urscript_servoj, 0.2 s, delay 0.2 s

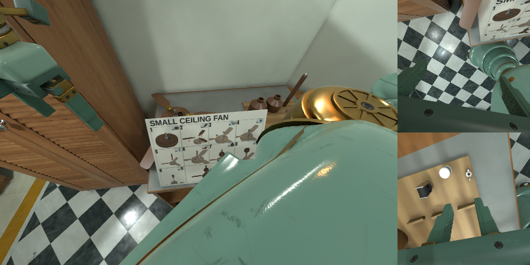R joints 97 144 -108 81 117 -87 98, -81 -706 938, 0 1 -100, -71 71 0, 34. L joints 120 12 -89 92 154 -117 58, 404 -4 1208, 0 0 -100, -89 -46 0, 110. Torso joints 368. Base. Head -46 54. Camera 106 -52 1395, 40 -42 -81, -72 -70 0
servoj([1.6999, 2.5095, -1.8907, 1.4113, 2.0372, -1.5157, 1.7031]) # right
rq_move(176) # right
servoj([2.0979, 0.2025, -1.5492, 1.6106, 2.6795, -2.0378, 1.0156]) # left
rq_move(0) # left
set_torso([0.368])
set_base([0.000, 0.000, 0.0000])
set_head([-0.8002, 0.9504])

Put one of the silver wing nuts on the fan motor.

servoj([1.7448, 2.4733, -2.0753, 1.2563, 2.0271, -1.3209, 1.5546]) # right
servoj([2.0968, 0.2028, -1.5493, 1.6108, 2.6780, -2.0373, 1.0152]) # left
set_base([0.000, 0.000, -0.0001])
